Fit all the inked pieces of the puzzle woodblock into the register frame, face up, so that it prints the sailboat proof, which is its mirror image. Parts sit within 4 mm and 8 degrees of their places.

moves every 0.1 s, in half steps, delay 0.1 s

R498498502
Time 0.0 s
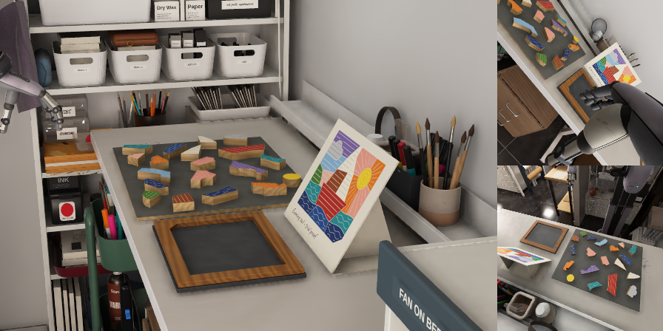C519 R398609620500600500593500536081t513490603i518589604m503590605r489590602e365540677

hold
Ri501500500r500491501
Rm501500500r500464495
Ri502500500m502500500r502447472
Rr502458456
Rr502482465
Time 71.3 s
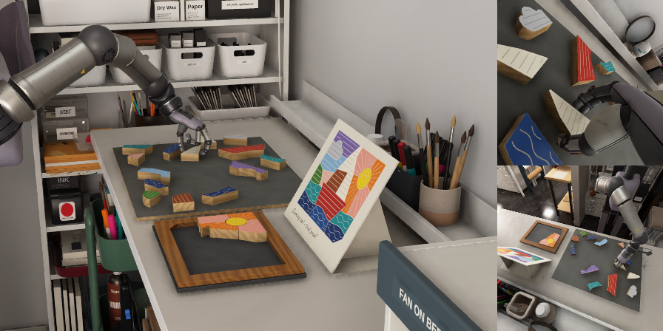C519 R464664757500600500598500478041t512512604i520566605m505566605r492534555e415584699

Rt500505500i500495500m500495500
Rt500504500i500495500m500495500
Rt500501500i500495500m500499500
Rt500498500i500495500
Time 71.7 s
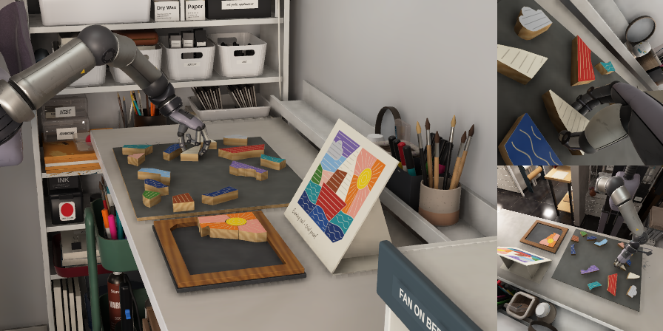C519 R464664757500600500598500478031t513517604i520560605m505561606r492534555e415584699

Rt500501500i500499500m500499499
Rt500506499i499499499m500496499
Rt501511498i499497499m500495498r500500498
Rt501513498i499495499m500494499
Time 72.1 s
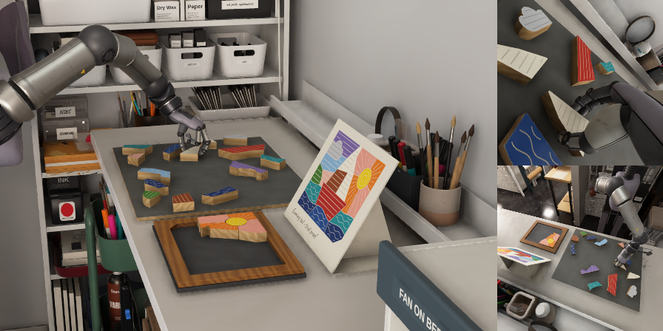C519 R464664757500600500598500478030t512516604i520558605m505561605r492534555e415584699

R498492500m500494498r500500497
R498482500
R499468496502502500500m500493498r500500498
R501458490r500500498
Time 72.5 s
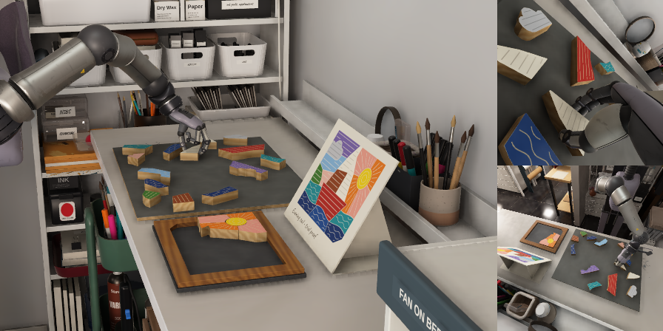C519 R464663757500600500598500478028t513518604i520557605m505560605r492534552e415584699

R504452469502508500500
R510450442504516499500r500500498
R517458405506526501500e506450430
R523470367508536501500r500501498e509448410
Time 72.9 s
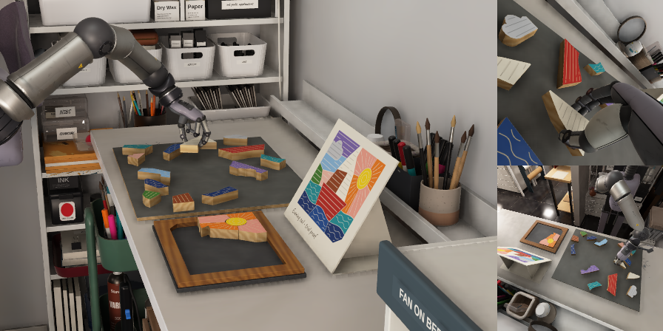C519 R465656753500600501597500474028t513518604i520557605m505560605r492534550e415579695

R528484342508542501500e510452398
R530494330510546503500e507458394
R532498326510546503500r500501499e505466392
R532498326511546505500e501474391
